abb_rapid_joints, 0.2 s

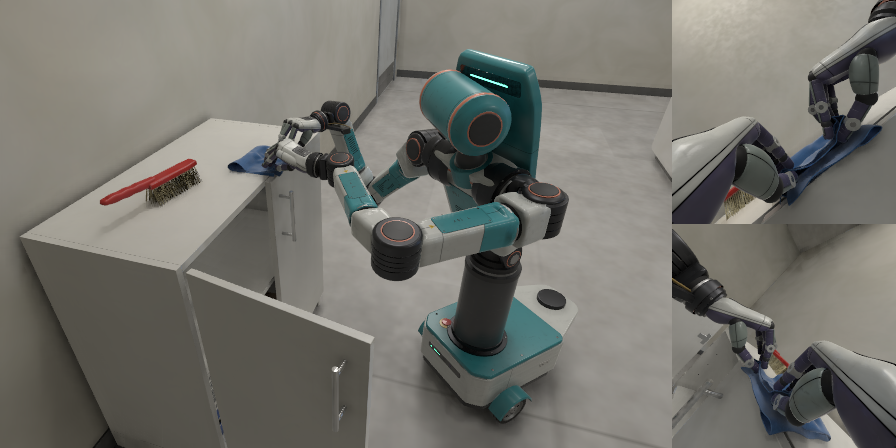R joints 29 38 57 133 81 -83 -9, 485 -406 826, 67 19 -72, 69 20 70, 0, tips 15 39 122, 22 54 121, 4 51 120, -12 48 119, -28 50 106. L joints 111 -2 -86 101 3 -49 83, 548 -348 827, 45 -65 -61, -35 50 -79, 0, tips 16 -37 123, 21 -51 119, 5 -51 120, -13 -55 120, -28 -57 108. Torso joints 59. Camera 910 729 1350, -39 -75 -54, -89 46 0
T_ROB_R: MoveAbsJ [28.7,37.9,57.4,132.8,81.1,-82.5,-8.8], vmax, fine, tool0;
T_ROB_R: g_MoveTo 0.0;
T_ROB_R: Set_thumb [15.1,38.7,122.4];
T_ROB_R: Set_index [21.7,54.3,121.0];
T_ROB_R: Set_middle [4.0,50.8,120.0];
T_ROB_R: Set_ring [-12.4,47.8,119.4];
T_ROB_R: Set_little [-28.1,50.4,106.3];
T_ROB_L: MoveAbsJ [110.6,-2.3,-85.6,101.3,3.3,-48.6,82.8], vmax, fine, tool0;
T_ROB_L: g_MoveTo 0.0;
T_ROB_L: Set_thumb [15.6,-37.0,122.8];
T_ROB_L: Set_index [20.5,-51.4,119.2];
T_ROB_L: Set_middle [4.7,-51.1,119.8];
T_ROB_L: Set_ring [-12.7,-55.2,119.8];
T_ROB_L: Set_little [-28.0,-57.4,107.6];
Set_torso [58.6];

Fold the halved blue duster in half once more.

T_ROB_R: MoveAbsJ [28.7,37.9,57.5,132.9,81.2,-82.6,-8.7], vmax, fine, tool0;
T_ROB_R: g_MoveTo 0.5;
T_ROB_R: Set_thumb [15.0,38.5,121.6];
T_ROB_R: Set_index [21.2,56.4,121.7];
T_ROB_R: Set_middle [4.0,55.0,121.3];
T_ROB_R: Set_ring [-12.4,52.8,119.4];
T_ROB_R: Set_little [-28.1,54.9,106.8];
T_ROB_L: Set_thumb [15.2,-35.9,122.0];
T_ROB_L: Set_index [21.0,-55.5,120.6];
T_ROB_L: Set_middle [4.2,-57.2,121.7];
T_ROB_L: Set_ring [-12.7,-58.7,119.8];
T_ROB_L: Set_little [-27.9,-60.8,107.7];
